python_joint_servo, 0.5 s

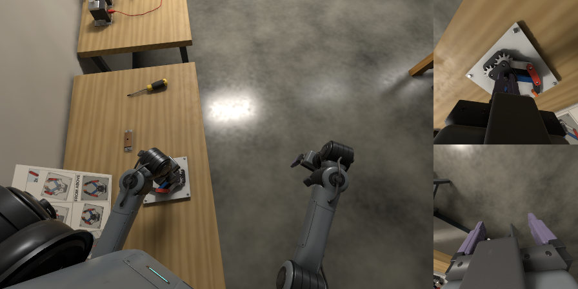R joints 19 -3 -7 79 -2 -98 9, 536 -177 69, 0 0 -100, 0 -100 0, 94. L joints -31 -10 13 126 -24 -94 -96, 242 263 52, 0 0 -100, -97 23 0, 10. Torso joints 609. Base. Camera 206 29 835, 29 18 -94, 53 -85 0
right.servo_j([0.324, -0.046, -0.123, 1.377, -0.034, -1.704, 0.165])
right.gripper.move(0.094)
left.servo_j([-0.549, -0.183, 0.234, 2.202, -0.417, -1.633, -1.677])
left.gripper.move(0.010)
torso.move(0.609)
base.move(0.000, 0.000, 0.000)

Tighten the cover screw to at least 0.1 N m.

right.servo_j([0.324, -0.046, -0.123, 1.376, -0.034, -1.703, 0.165])
left.servo_j([-0.547, -0.186, 0.238, 2.199, -0.424, -1.633, -2.082])
left.gripper.move(0.025)
